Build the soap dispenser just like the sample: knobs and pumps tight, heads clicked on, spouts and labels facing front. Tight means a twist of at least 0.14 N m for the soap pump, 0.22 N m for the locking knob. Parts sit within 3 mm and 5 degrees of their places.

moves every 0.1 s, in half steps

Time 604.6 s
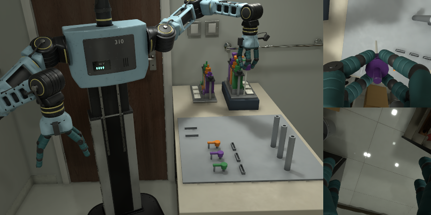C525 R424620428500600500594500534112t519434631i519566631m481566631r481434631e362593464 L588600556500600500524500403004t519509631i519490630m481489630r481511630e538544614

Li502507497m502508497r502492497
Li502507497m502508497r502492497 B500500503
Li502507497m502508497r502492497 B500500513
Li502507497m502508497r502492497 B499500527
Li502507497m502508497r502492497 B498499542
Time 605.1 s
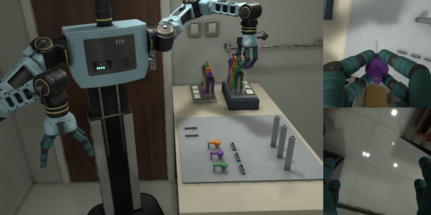C525 R427620428500600500593500537112t519434631i519566631m481566631r481434631e366593461 L588600559500600500527500404004t519509631i519490630m481489630r481511630e536544618

Li502507497m502508497r502492497 B498499554
Li502507497m502508497r502492497 B498499563
Li502507497m502508497r502492497 B498499570
Li502507497m502508497r502492497 B498498574
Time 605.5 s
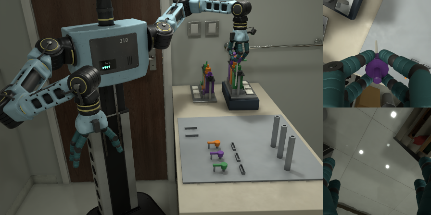C525 R448620429500600500586500552112t519434631i519566631m481566631r481434631e384593450 L585600585500600500542500409004t519509631i519490630m481489630r481511630e523544635

Li502507497m502508497r502492497 B498498575
Li502507497m502508497r502492497 B498499572
Li502507497m502508497r502492497 B498499567
L497498501i502507497m502508497r502492497 B498499558
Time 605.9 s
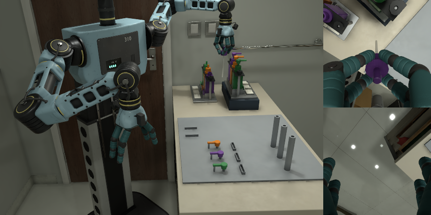C525 R475620434500600500573500569112t519434631i519566631m481566631r481434631e407593442 L575600617500600500561500421004t519509631i519489630m481489630r481511630e504544652

Li502507498m502508497r502492497 B498499548
Li502507498m502508497r502492497 B499500535
Li502507497m502508497r502492497 B499500521
Li502507497m502508497r502493497
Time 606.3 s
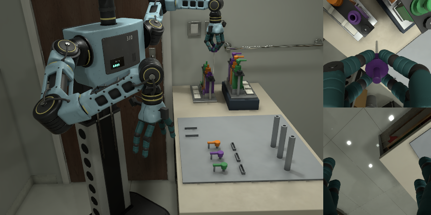C525 R490620441500600500563500578112t519434631i519566631m481566631r481434631e420593440 L566600635500600500571500429004t519509630i519489630m481489630r481511630e493544659

Li502507497m502508497r502493497
Li502507497m502508497r502493497
Li502507497m502508497r502492497
Li502507497m502508497r502492497
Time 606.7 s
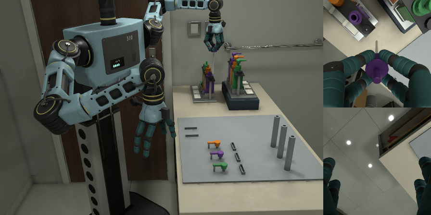C525 R491620441500600500563500578112t519434631i519566631m481566631r481434631e420593440 L566600636500600500571500430004t519509630i519489630m481489630r481511630e493544659

Li502507497m502508497r502492497
Li502507497m502508497r502492497
Li502507497m502508497r502492497
Li502507497m502508497r502492497
Li502507497m502508497r502492497
Li502507497m502508497r502492497
Li503507497m503508497r503492497
Li503507497m503508497r503492497
L497498507i503507497m503508497r503492497
L496498516500498500500i503507497m503508497r503492497
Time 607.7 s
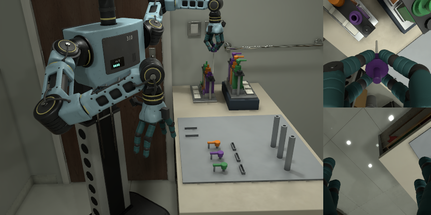C525 R491620441500600500563500578112t519434631i519566631m481566631r481434631e420593440 L566600636500600500571500430004t519509630i519489630m481489630r481511630e493544659

L497498529i503507497m503508497r503492497
L495498539500496500500i503507497m503508497r503492496
L495498552500496500500i503507497m503508497r503492496
L493498562501494498500i503507497m503508497r503492497
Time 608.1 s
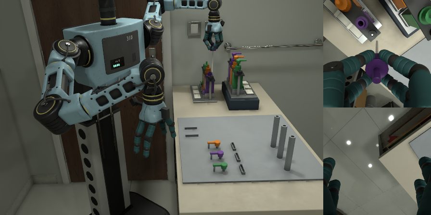C525 R491620441500600500563500578112t519434631i519566631m481566631r481434631e420593440 L566600642500600500572500431004t519509630i519489630m481489630r481510630e491544659

L492498568501494498500i503507497m503508497r503493497
L493498572501494498500i503507497m503508497r503493497
L493502566502494501500i503507497m503508497r503492497
L495508556502494501500i503507497m503508497r503492497
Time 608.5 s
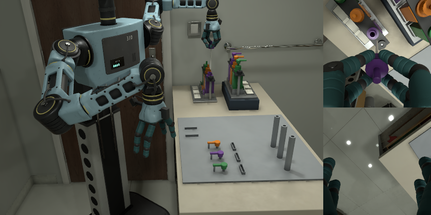C525 R491620441500600500563500578112t519434631i519566631m481566631r481434631e420593440 L565600653500600500575500433004t519509630i519489630m481489630r481511630e488544659

L496516537i503507497m503508497r503492497
L497520518i503507497m503508497r503492497
L495516507i503507497m503508497r503492497
L496508500i503507497m503508497r503492497
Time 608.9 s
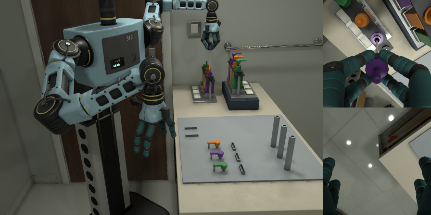C525 R491620441500600500563500578112t519434631i519566631m481566631r481434631e420593440 L565603658500600500576500435004t519509630i519489630m481489630r481511630e488545660

Li503507497m503508497r503492497
Li503507497m503508497r503492497
Li503507497m503508497r503492497
Li503507497m503508497r503492497
Li503507497m503508497r503492497
Li503507497m503508497r503492497
Li503507497m503508497r503492497
Li503507497m503508497r503492497
L498500499i503507497m503508497r503492497
L497504501i503507497m503508497r503492497
L497512501500498500500i503507497m503508497r503492497
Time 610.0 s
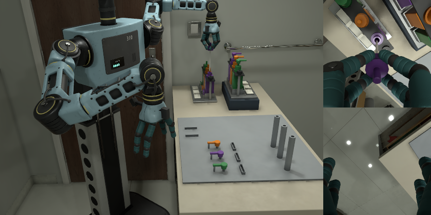C525 R491620441500600500563500578112t519434631i519566631m481566631r481434631e420593440 L565603658500600501576500435004t519509630i519489630m481489630r481511630e488545660

L497518501i503507497m503508497r503492497
L498526499500496500500i503507497m503508497r503492497
L498534499500496500500i503507497m503508497r503492497
L498542499500494500500i503507497m503508497r503492497
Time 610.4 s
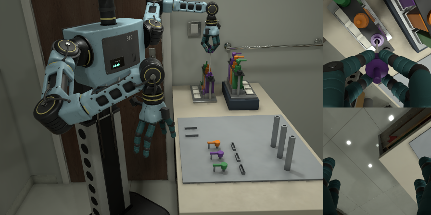C525 R491620441500600500563500578112t519434631i519566631m481566631r481434631e420593440 L565608658499600501577501436004t519509630i519489630m481489630r481511630e489545660

L496548499499492497500i503507497m503508497r503492497
L496554500501490498500i503508497m503508496r503491496
L496560500501488498500t499494497i503509496m503510496r503490495
L496562500500488500500t499493497i503511495m503511495r503489495
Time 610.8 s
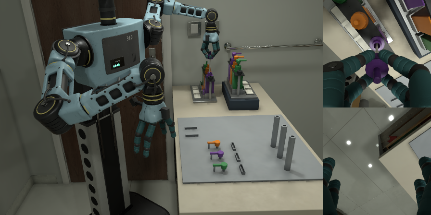C525 R491620441500600500563500578112t519434631i519566631m481566631r481434631e420593440 L565617658500600501580500440004t519509630i519490630m481489630r481510630e490547660

L497562501500488500500i503511495m503512495r503488495
L497558501500488500500i503511495m503512495r503489495e511518504
L497552501501488498500i503511495m503512495r503489495
L498544499501490498500i503511495m503512495r503489495
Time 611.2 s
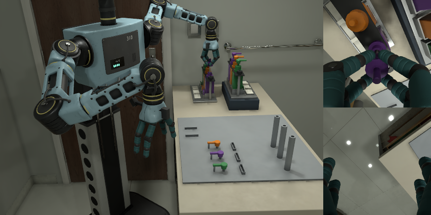C525 R491620441500600500563500578112t519434631i519566631m481566631r481434631e420594440 L565627658500600500584500446003t519509630i519490630m481490630r481510630e492549661

L496536499500492500500i503511495m503511495r503489495
L496530499500494500500i503511495m503511495r503489495
L496522500500496500500t499496498i503507497m503507497r503493497
L497514501i503506497m503507497r503493497
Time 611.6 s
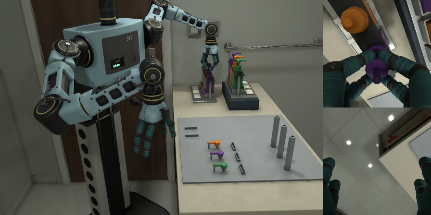C525 R491620441500600500563500578112t519434631i519566631m481566631r481434631e420594440 L565633658500600500586500450003t519509630i519490630m481490630r481510630e494550661

Li503507497m503507497r503493497
L497502501i503507497m503507497r503493497
Li503507498m503508497r503493497
Li503507498m503508497r503493497
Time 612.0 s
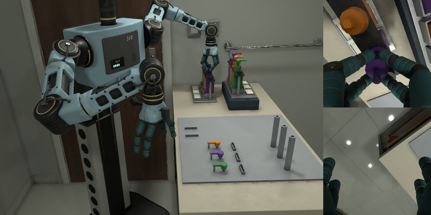C525 R491620441500600500563500578112t519434631i519566631m481566631r481434631e420594440 L565634658500600500587500450004t519509630i519490630m481489630r481510630e494551661

Li503507497m503508497r503493497
L496498499i503507497m503508497r503493497
Li503507497m503508497r503493497
Li503507497m503508497r503493497
Li503507497m503508497r503493497
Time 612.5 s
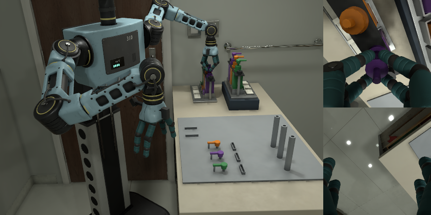C525 R491620441500600500563500578112t519434631i519566631m481566631r481434631e420594440 L565634658500600500587500450003t519509630i519490630m481489630r481510630e494551661

Li503507497m503508497r503493497
L498500499i503507497m503508497r503493497
L496502499i503507497m503508497r503493497
L497502497i503507497m503508497r503493497
L496504499i503507497m503508497r503493497
L498504499i503507497m503508497r503493497
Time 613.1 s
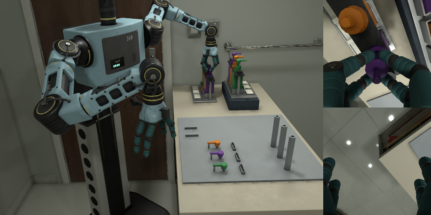C525 R491620441500600500563500578112t519434631i519566631m481566631r481434631e420594440 L565635658500600500587500450003t519509630i519490630m481489630r481510630e494551661

L498504499i503507497m503508497r503493497
L498504499i503507497m503508497r503493497
L498506499i503507497m503508497r503493497
L497506501i503507497m503508497r503493497
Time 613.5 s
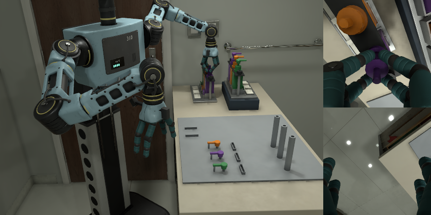C525 R491620441500600500563500578112t519434631i519566631m481566631r481434631e420594440 L565636658500600500587500450003t519509630i519490630m481489630r481510630e495551661

L496506500i503507497m503508497r503493497
L498498499t499495498i503508497m503509496r503491496
Li503508497m503509496r503491496
L497498501i503508497m503508496r503491496
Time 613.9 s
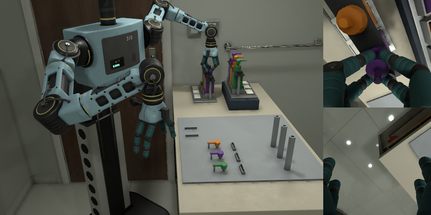C525 R491620441500600500563500578112t519434631i519566631m481566631r481434631e420594440 L565636658500600500587500450003t519510630i519490630m481490630r481511630e495551661

Li503508497m503509496r503491496
Li503508497m503508496r503491496
Li503508497m503508496r503491496
Li503506497m503507497r503492497
L496498499i503506497m503507497r503492497
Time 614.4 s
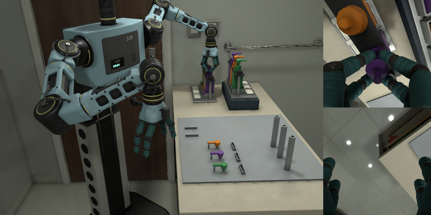C525 R491620441500600500563500578112t519434631i519566631m481566631r481434631e420594440 L565636658500600500587500450003t519509630i519490630m481490630r481511630e495551661

L494498498i503506497m503507497r503492497
Li503507497m503507497r503492497
Li503507498m503507497r503492497
L496500500i503507498m503508497r503492497
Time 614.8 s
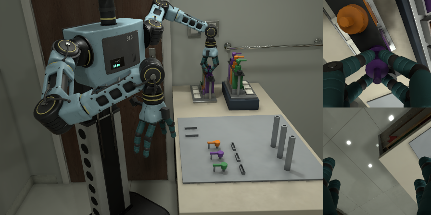C525 R491620441500600500563500578112t519434631i519566631m481566631r481434631e420594440 L564636658500600500587500450003t519509630i519490630m481490630r481510630e494551661

Li503507498m503508497r503492497
L497502501i503507497m503508497r503492497
L497502501i503507497m503508497r503493497
L496504499i503507497m503508497r503493497
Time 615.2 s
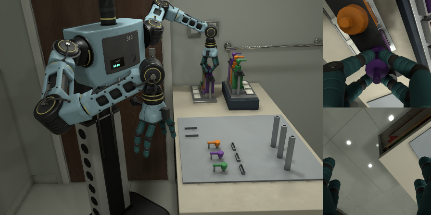C525 R491620441500600500563500578112t519434631i519566631m481566631r481434631e420594440 L564637658500600500587500450003t519509630i519490630m481489630r481510630e495551661

L496504499i503507497m503508497r503493497
L496504499i503507497m503508497r503492497
L498504499i503507497m503508497r503492497
L498504499i503507497m503508497r503492497
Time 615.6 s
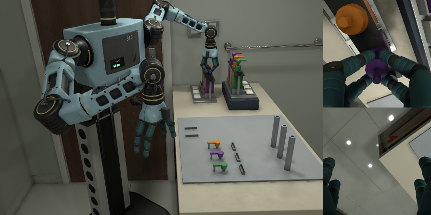C525 R491620441500600500563500578112t519434631i519566631m481566631r481434631e420594440 L564638658500600500587500450003t519509630i519490630m481489630r481510630e495551661

L498504499t499496499i503507497m503508497r503492497
L496504499t499495498i503508496m503508496r503492496
L498498499i504509496m504510496r503490496
Lt498494498i504510496m504510496r503490496
